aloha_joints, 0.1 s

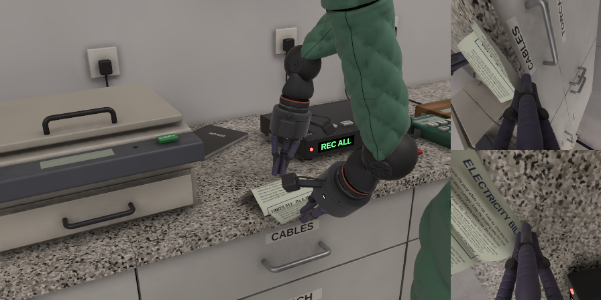R joints -22 57 25 66 -17 34 -74, 572 128 27, 5 19 -98, 94 32 12, 7. L joints 6 -12 93 97 -158 48 63, 394 169 17, 67 11 -73, -72 -12 -68, 6. Torso joints 335. Camera -223 590 454, 85 -36 -38, -40 -91 -4
[0.107, -0.205, 1.629, 1.694, -2.761, 0.841, 1.099, 0.06, -0.383, 0.999, 0.430, 1.144, -0.295, 0.594, -1.293, 0.07, 0.335]

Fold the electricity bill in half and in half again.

[0.107, -0.205, 1.629, 1.694, -2.761, 0.841, 1.099, 0.07, -0.412, 1.033, 0.396, 1.119, -0.308, 0.677, -1.466, 0.18, 0.335]
